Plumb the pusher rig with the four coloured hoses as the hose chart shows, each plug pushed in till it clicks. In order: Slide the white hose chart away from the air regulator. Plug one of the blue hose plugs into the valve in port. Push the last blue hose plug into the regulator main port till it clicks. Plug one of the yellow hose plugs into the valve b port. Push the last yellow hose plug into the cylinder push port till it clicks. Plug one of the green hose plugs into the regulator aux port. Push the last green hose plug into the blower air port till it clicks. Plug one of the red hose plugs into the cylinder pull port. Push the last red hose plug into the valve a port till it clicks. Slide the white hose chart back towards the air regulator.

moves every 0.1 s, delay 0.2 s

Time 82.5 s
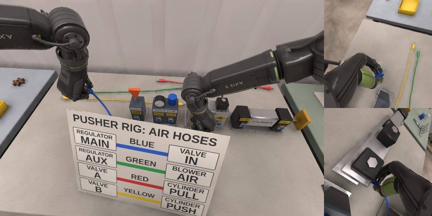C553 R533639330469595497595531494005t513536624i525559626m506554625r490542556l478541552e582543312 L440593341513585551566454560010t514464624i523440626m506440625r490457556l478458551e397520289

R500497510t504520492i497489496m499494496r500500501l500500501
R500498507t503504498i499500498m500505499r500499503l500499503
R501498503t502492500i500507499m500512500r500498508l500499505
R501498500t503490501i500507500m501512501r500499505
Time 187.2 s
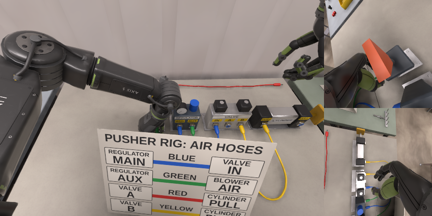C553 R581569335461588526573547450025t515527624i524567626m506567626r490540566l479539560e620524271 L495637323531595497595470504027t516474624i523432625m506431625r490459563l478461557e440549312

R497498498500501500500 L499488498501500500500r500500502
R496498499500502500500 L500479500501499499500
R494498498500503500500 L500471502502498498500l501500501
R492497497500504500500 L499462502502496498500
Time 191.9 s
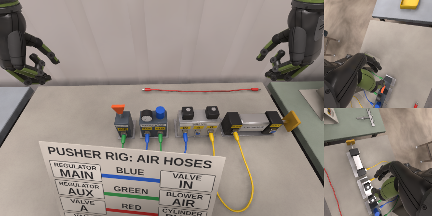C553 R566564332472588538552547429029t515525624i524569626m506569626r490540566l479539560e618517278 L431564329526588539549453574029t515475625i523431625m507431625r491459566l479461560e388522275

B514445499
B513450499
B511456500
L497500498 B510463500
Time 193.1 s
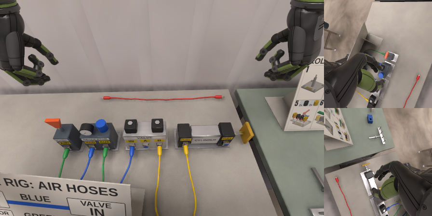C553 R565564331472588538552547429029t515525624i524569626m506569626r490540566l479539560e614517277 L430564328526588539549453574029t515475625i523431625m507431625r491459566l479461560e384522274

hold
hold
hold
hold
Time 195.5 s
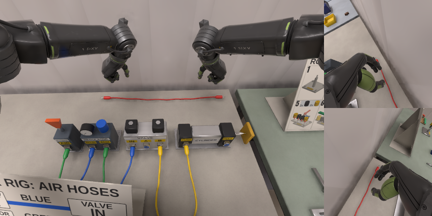C553 R546624379475592529597523510029t515525624i524569626m506569626r490540566l479539560e580542310 L459622381523592530597477495029t515475625i523431625m507431625r491459566l479461560e427546310

R500535508504500500500e487525505 L499536507505500500500
R500524505503500500500 L499524505
R500513503 L499513503
R501506501 L500506500501500500500
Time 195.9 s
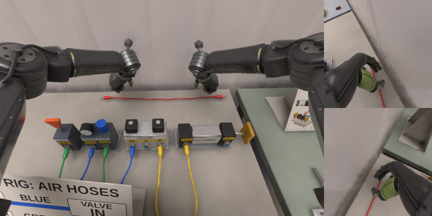C553 R546639383475591534597522511029t515525624i524569626m506569626r490540566l479539560e575552312 L459637385524590536597477493029t515475625i523431625m507431625r491459566l479461560e431557311

R500501499501500501500
hold
hold
L499499499
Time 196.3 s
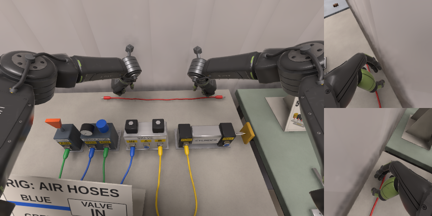C553 R546642384475590536597523511029t515525624i524569626m506569626r490540566l479539560e575554312 L459640386524590537597478493029t515475625i523431625m507431625r491459566l479461560e432558311

hold
L499499499
R500498500 L499499499
hold
hold
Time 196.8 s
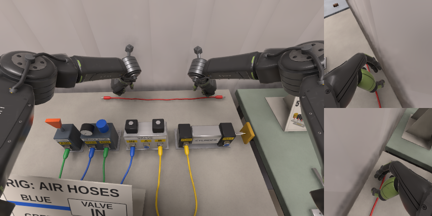C553 R546641384475590536597523511029t515525624i524569626m506569626r490540566l479539560e575554312 L459640386524590537597478493029t515475625i523431625m507431625r491459566l479461560e432558311

hold
R500502500 L499501498
R500505502 L500505498
R500508503 L500508498
R500510502 L501510497
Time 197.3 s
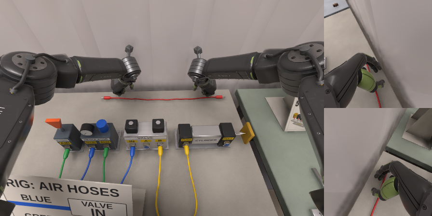C553 R546643386475590536597523511029t515525624i524569626m506569626r490540566l479539560e574555313 L459641386524590537597477493029t515475625i523431625m507431625r491459566l479461560e432559311

R500509499 L500509495
R500507496500501499500e498510499 L500506493
R500504490499501499500e505509497 L500503488499499500500
R501501484498500500500 L500501484498499500500
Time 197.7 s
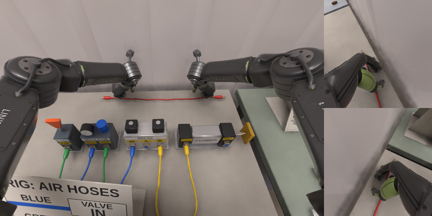C553 R546647385475590536597522511029t515525624i524569626m507568625r490540566l479539560e573559313 L459645385524590537597477493029t515475625i523431625m507431625r491459566l479461560e432561311

R501500478497500500500 L500500479497500500500
R500500475497500500500 L501500475497501500500
R500500473496500500500m500502501 L500499472496500500500m500499501
R500500473496500500500m499503501 L500499472496500500500
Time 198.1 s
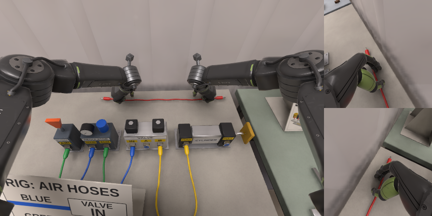C553 R546647377476591532597522510028t515525624i524569626m507567625r490540566l479539560e577557312 L459646376523591533597477494029t515475625i523431625m507432625r491459566l479461560e428559310

R501500473496500500500 L500500473496500499500
R501500472496500500500 L501500473496500499500m499498501
R501500472496500500500m500503501 L501500472496500500500
R501500473496500500500 L501500473496500500500
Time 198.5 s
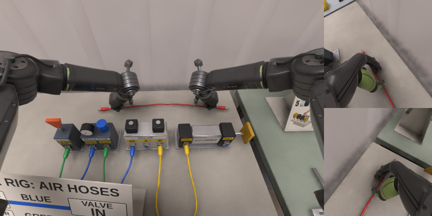C553 R546647366476593527597523509029t515525624i524569626m506568625r490540566l479539560e582555310 L459646365524593528597476495029t515475624i523431625m506432625r491459566l479461560e422556309

R501500476496500500500m500503501 L501500476496500500500
R501501480497500500500 L500500480497500500500
R501501485498500500500 L500500486
R500500490498500500500 L500500491499500500500m500497501
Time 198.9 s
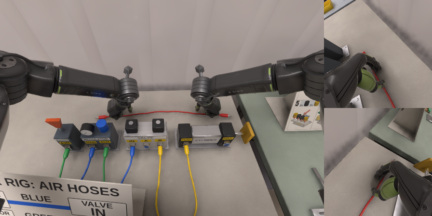C553 R547647356476594523597523508029t515525624i524569626m506569625r490540566l479539560e586554309 L459646354524594524597477496029t515475624i523431625m506432625r491459566l479461560e419555308

R500500494m500503501
Lm501497501
hold
hold
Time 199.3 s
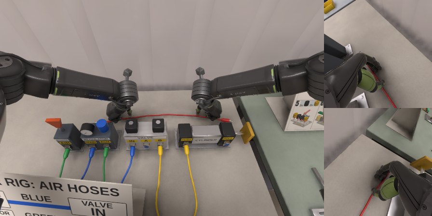C553 R547647354476595522597523508029t515525624i524569626m506569625r490540566l479539560e587554309 L459646352523595523597477496029t515475624i523431625m506432625r491459566l479461560e418555308

hold
hold
hold
Lm500496501
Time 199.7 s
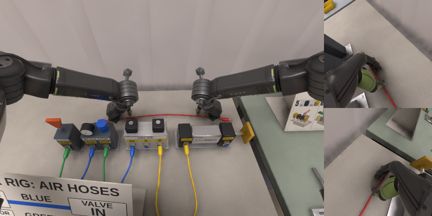C553 R547647354476595521597523508029t515525624i524569626m506569625r490540566l479539560e587554309 L459646352523595523597477497029t515475624i523431625m507432625r491459566l479461560e418555308

R500499499500501500500m501503501 L500498500500499500500
R500495500500503500500 L500494501500497500500
R500489501499506500500 L500489502500494500500
R500483502499511499500m500499500 L500484503499490501500m500501499
R501481502499515498500m499498500 L498482503498486502500m500503499
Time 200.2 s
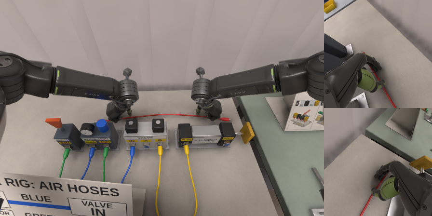C553 R547646354477595522597523504030t515525624i524569626m507571626r490540566l479539560e586553309 L459644352523595523597477500031t515475624i523431625m507428626r491459566l479461560e419554308

R503481501498519497500 L496481503498481502500
R507482500497523497500 L493483502497478502500
R509485499496526498500m500499499 L491486500496476502500
R511490497495528498500 L488491498495474502500
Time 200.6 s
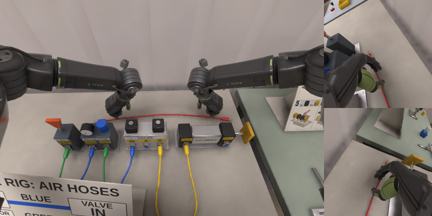C553 R548639355486596524596520479029t515525624i524569626m506570626r490540566l479539560e583550310 L458637354514596525595479524029t515475624i523431625m507431625r491459566l479461560e422552309

R513497495494529498500 L486497496495474501500
R515501494494528498500 L485502495495475500500
R516503493494528499500 L484503494495475500500
R516503493494528500500 L483504494495475500500
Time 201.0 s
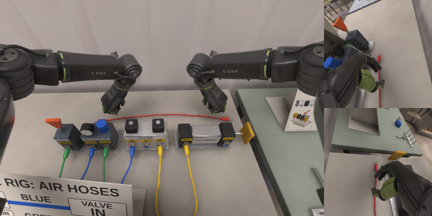C553 R555636354500598519575513435029t515525624i524569626m506569625r490540566l479539560e581553311 L451635353503598520575485564029t515475624i523431625m507431625r491459566l479461560e423554309

R517503493494528501500 L483504494495475499500
R518502493494528502500 L483504494495475498500
R518503492494528502500 L483504494496476498500
R517503493494527502500 L484504494496477498500
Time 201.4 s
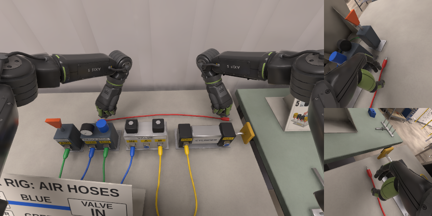C553 R562638351504599510545507411029t515525624i524569626m506569625r490540566l479539560e582558310 L444637350498599513550490586029t515475624i523431625m507431625r491459566l479461560e421559308

R515502494495525503500 L484503495496478498500
R513502494496522503500 L486503495497481498500
R512502495497518502500 L489502495498484498500
R509501495498513502500 L492501496498488498500
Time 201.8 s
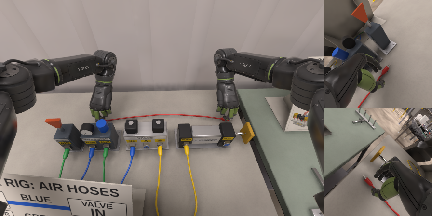C553 R569639348503600500506500400029t515525624i524569626m506569625r490540566l479539560e586563308 L437639348498600506517494598029t515475624i523431625m507431625r491459566l479461560e418563307

R506499496499508501500 L494500497499492498500
R503499497500505501500 L496500498500495499500
hold
hold
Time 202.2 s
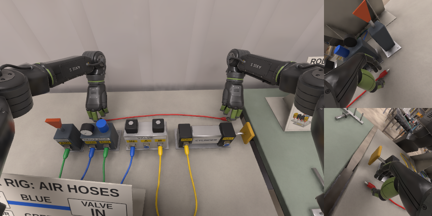C553 R573640347500600497488497401029t515525624i524569626m506569625r490540566l479539560e588564307 L434639347500600503500497600029t515475624i523431625m507431625r491459566l479461560e416564306

hold
hold
R500499498 L501499498
L501499497
R500499498
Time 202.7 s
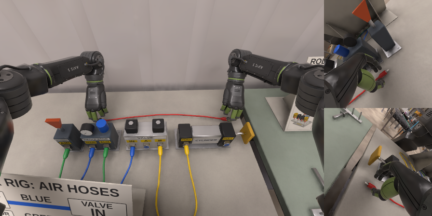C553 R573640346499600497487497401029t515525624i524569626m506569625r490540566l479539560e589564307 L434640347500600503499497600029t515475624i523431625m507431625r491459566l479461560e416565306

hold
L500498499
hold
R500500498 L500500498500499500500
R499504498502501500500 L500504496500497500500
R498509499503501499500e497502501 L499507494500495500500
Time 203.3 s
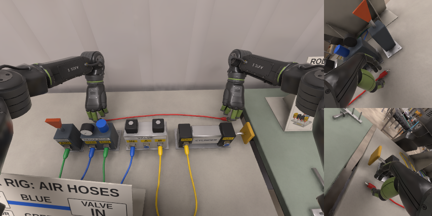C553 R573640346499600497487497401029t515525624i524569626m506569625r490540566l479539560e589565307 L434640347500600503499497600029t515475624i523431625m507431625r491459566l479461560e415564305

R498514499504501499500e497503501 L498510493500494500500
R498514499504501500500 L498512495500494500500
R500512498 L499511496500496500500
R500509499501500500500 L501508497
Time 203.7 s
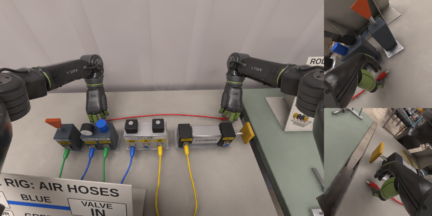C553 R572645347500600502486502401029t515525624i524569626m506569625r490540566l479539560e589566306 L434644345500600503492497600029t515475624i523431625m507431625r491459566l479461560e414567304

R499506499 L501505498
L500503499
R500501498
hold
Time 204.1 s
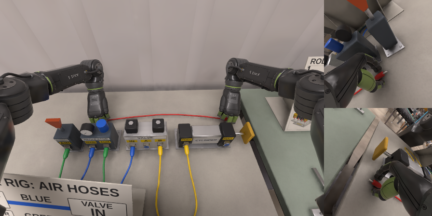C553 R572649347500600503486503401029t515525624i524569626m506569625r490540566l479539560e588567306 L434647345500600503489497599029t515475624i523431625m507431625r491459566l479461560e415569304

hold
Rt500505500i500495500m500496500 Lt500495500i500504500m500505500
hold
Rt500505500i500494500m500496500 Lt500495500m500505500
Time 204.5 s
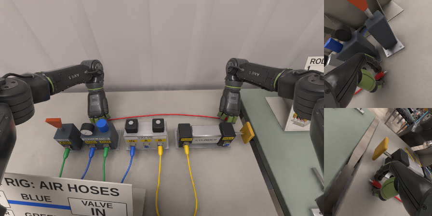C553 R572649347500600503486503401027t515525624i523568626m506568625r490540566l479539560e588567307 L434647345500600503489497599028t515475625i523432625m507432625r491459566l479461560e415569305

Rt500504500i500494499m500496500 Lt500495500i500504500m500505500
Rt500504500i500494499m500496500 Lt500496500i500504500m500505500
Rt500504500i500494500m500496500 Lt500495500i500504500m500505500
Rt500504500m500496500 Lt500495500i500505500m500505500
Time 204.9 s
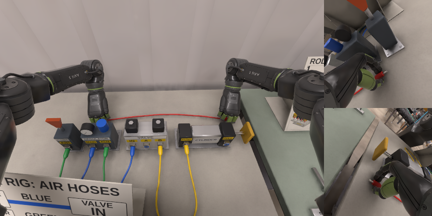C553 R572649347500600503486503401015t515531624i524561625m506563625r490540566l479539560e588567307 L434647345500600503489497599016t515468625i524436625m507439625r491459566l479461560e415569305

Rt500499500i500501500m500496500 Lt499500500i500505500m499500500
Rt500503499i500498499m500499500 Li500505500m500499500
Rt501512496i499494498m500497498r500500498l500501499 Lt500491497i500502499m500504498
Rt502520494i498490497m500494497r500500497l500500497 Lt502482495i499505498m500508497r499500497l500500498
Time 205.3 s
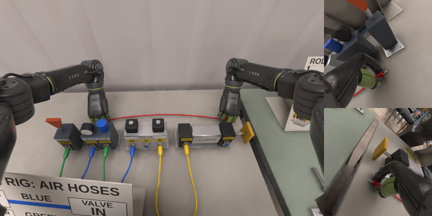C553 R572649347500600503486503401014t515531625i524560625m506560625r490540566l479539560e588567307 L434647345500600503489497599014t515469625i524440626m506439626r491459566l479461560e415569305

Rt502522492i498488496m499491495 Lt503475491i498509496m499512495
Rr500500497l501500497 Ll501500497
Ri498487496m499490496r500500497l501501497 Lt503479492i498510496r500500497l501500497
hold
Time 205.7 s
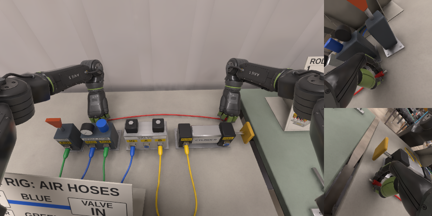C553 R572649347500600503486503401010t515534624i524559625m506560625r490540563l479539557e588567307 L434647345500600503489497599010t515465624i524439625m506440625r490459563l479461557e415569305

Rr500500497l500500498 Lr500500497l500500498
Rr500500497l500500498 Lt502479492r500500497l500500498
R499499499 L500499499
R499495499501499499500 L501494499501500501500r500499497l500499498
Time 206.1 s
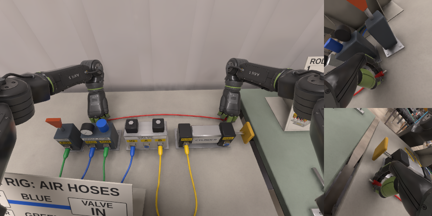C553 R572649347500600503486503401010t515534624i524559626m506560625r491540559l479540554e588567307 L434647345500600503489497599010t515465624i523439625m506440625r490460560l479461554e415569305

R499487499502498499500m500490495r499501498l500501498 L501486499502501501500
R499476498503497498500 L501476498503503502500
R498465497505496497500 L502467497504504503500r500499498l500499499
R497457497506494496500r500502499l500501499 L503458497505505503500
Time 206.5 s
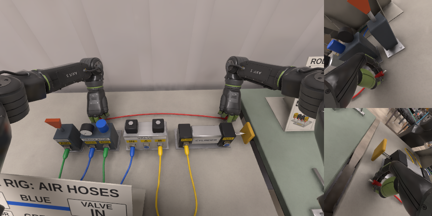C553 R572644346502600505489506401010t515534624i524559626m507560625r490540557l479541552e591563305 L434642345498600506491494599010t515465624i523439625m506440625r490459557l478460552e412565303

R497451497506493496500 L503452498506505503500e489468497
R497447497506493496500 L503449499507506504500r500498499l500499499
R497445498506493496500 L503447498506506504500
R496444498506492496500 L503446498506507504500
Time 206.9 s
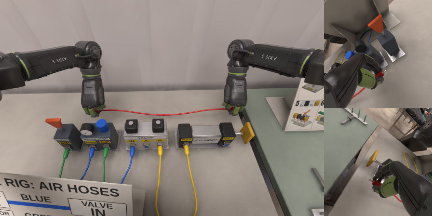C553 R571623346507599515499516401010t515534624i524558626m507560625r490542556l478542551e598550302 L435622345494599515500484599010t515465624i523439625m506440625r490458556l478459551e406551302

R496445497507492496500 L503447498507507504500
R496445495507492496500e503469492 L503446496507507503500e497468492
R495446492507492497500e500464490 L503447493507507503500e499461491
R493447490507492497500e498461488 L501447490507507503500e500458487
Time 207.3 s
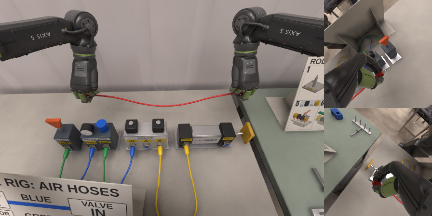C553 R569599346510596527512526404010t515534624i524558626m507560625r490542556l478542551e601536298 L437598344490596527512474596010t515465624i523439625m506440625r490457555l478458551e403538298

R492448487507492497500e497461486 L500448487507507503500e499458483
R491449483507491497500t504520492r500501500e498463483 L500449484507507503500e498461480
R490450481507491497500e497464481 L500449482507508503500e496467478
R490453481507492497500e497470481 L499452481507507503500e497469476
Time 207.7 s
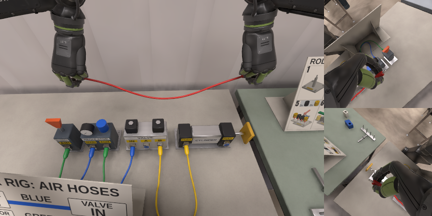C553 R566576342510592539526536410010t515534624i524558626m507560625r490542556l478542551e602519291 L437576340489592539524464590010t515465624i523439625m506440625r490457555l478458551e401519290

R491457483507492498500e496472481 L499457482507506502500e498472476
R492464485505493499500e496476482 L499464485505506501500e499476479
R494472488504495499500e497484488 L499472489504505501500e502480483
R496481493503497499500e498492493 L500481493502503501500e502487489
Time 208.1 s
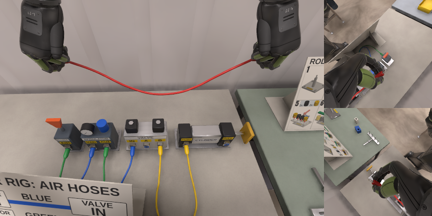C553 R562557335507587549537543418010t515534624i524558626m507560625r490543556l478542551e601506283 L437557333491587549534456583010t515465624i523439625m506440625r490457555l478458551e400507280

R498489496 L500489496501501501500
R500495498 L500495498
hold
hold
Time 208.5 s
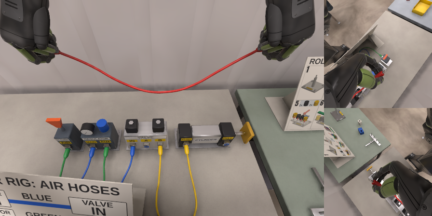C553 R560551333507586551540545420010t515534624i524558626m507560625r490543556l478542551e600504281 L437551331491586551537455581010t515465624i523439625m506440625r490457555l478458551e400503276

hold
B497499497
B487495487
B473490474
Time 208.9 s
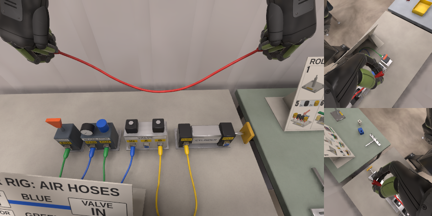C553 R561551333507586551540545420010t515534624i524558626m507560625r490543556l478542551e601504280 L437551331491586551537455581010t515465624i523439625m506440625r490457555l478458551e400503276

L504496493501501500500 B461487463
Lm499512494 B458486460
R503498494501499501500 B464487466
B478492479
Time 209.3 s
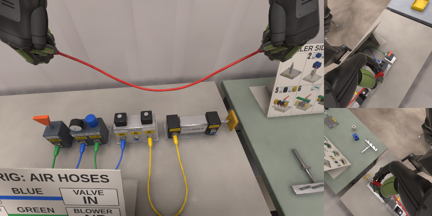C553 R561551332506585552540546420010t515534624i524558626m507560625r490543556l478542551e599504283 L437550330492585552538454581010t515465624i523439625m506440625r490457555l478458551e397503277

R494502510499500499500
hold
hold
hold
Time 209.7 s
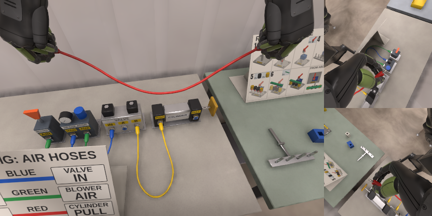C553 R559551335506585552540545420010t515534624i524558626m507560625r490543556l478542551e598504283 L436551332492585551537455581010t515465624i523439625m505440625r490457555l478458551e399504278

hold
Rt503519493i498488495
hold
hold
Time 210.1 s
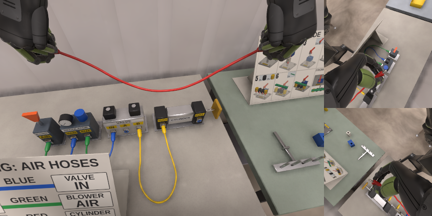C553 R560551333506585552540546421010t515534624i524558626m507560625r490543556l478542551e600504281 L437551330492585552538454581010t515465624i523439625m505440625r490457555l478458551e399503276

hold
hold
hold
hold
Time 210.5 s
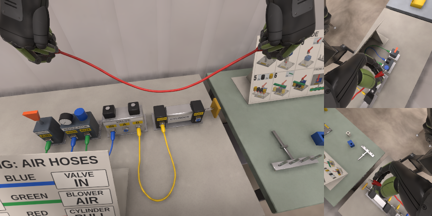C553 R560552334507586551540545420010t515534624i525558625m507560625r490543556l478542551e600504280 L437552331492586551537455581010t515465624i523439625m505440625r490457555l478458551e400503276

hold
R499501499500499500500t504523492i497487495m499489495 L500500497t502476491i498512496m500514494
R497505502500497501500t504526490i496486494m498488494 L498503499t502474489i498513495m500515493
R495510504500494501500m498487494 L496506500500499500500t502473489i498514495
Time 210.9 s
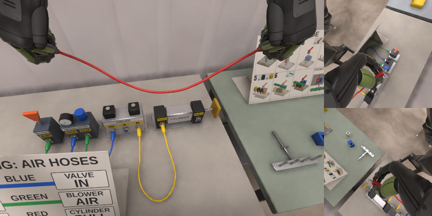C553 R560552333506585552541545421010t515534624i525558625m507560625r490543556l478542551e600504281 L437551331492585552538455581010t515465624i523439625m505440625r490457555l478458551e399503276

R493515504499491502500i497485494 L494508498
R489521505499488502500m500488494 L492511495
R487525505499485503500 L491514494500499500500
R485529506498483503500 L490516493
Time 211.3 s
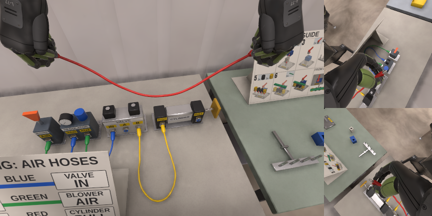C553 R557559336497586551550545426010t515534624i524558625m505559625r490543556l478542551e600507283 L434555330492585551537455581010t515465624i523440625m506441625r490457555l478458551e397505275

R483532506498482503500 L489517493500499500500
R482533506498481503500e496512513 L488518493
R483533507498481503500 L488518492
R483532506497482503500 L489517492500499500500
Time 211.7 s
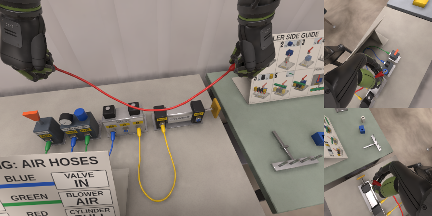C553 R549573339480587545566546441010t515534624i524558625m506559625r490543556l478542551e600513289 L429563328491585551536455582010t515465624i523440625m506441625r490457555l478458551e392510274

R484532505497482503500 L491517492
R486533503496481502500 L494517492
R489534499496482501500 L498516493500501500500
R493535495495482500500 L503516494500502500500e499503502
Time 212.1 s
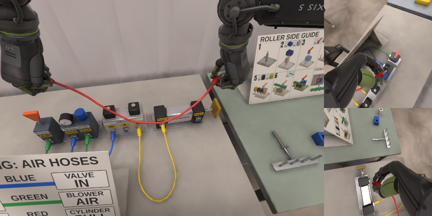C553 R541588341466588533579546459010t515534624i524558625m506559625r490543556l478542551e598520295 L425572325490585551535455582010t515465624i523440625m506441625r490457555l478458551e388514272

R497535491495483499500 L508516495500503500500e503501505
R500537487495483498500 L514516495500504500500
R502540484495483497500e496515508 L517516495500504499500
R503541483495483496500 L519515496500505499500
